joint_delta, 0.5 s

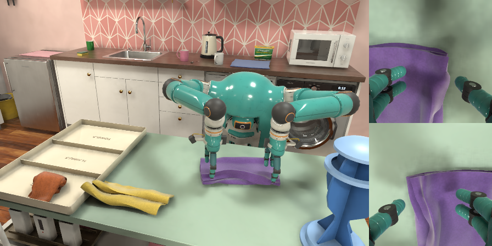R joints 138 44 -90 65 -68 96 34, 604 -77 861, -10 -2 -99, -96 -26 10, 69, tips 0 -44 145, 12 42 147, -12 42 147. L joints 135 60 -86 86 -68 93 64, 559 137 856, -10 -2 -100, 98 17 -10, 66, tips 0 42 146, 12 -41 146, -12 -41 147. Torso joints 278. Base. Camera 1436 46 1408, -88 -24 -41, -27 96 1

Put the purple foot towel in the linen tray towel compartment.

R466486492491483469487501t500500500i500501500m500501500 L472497485505485466497501t500501500i500499500m500499500 T503 B500500500
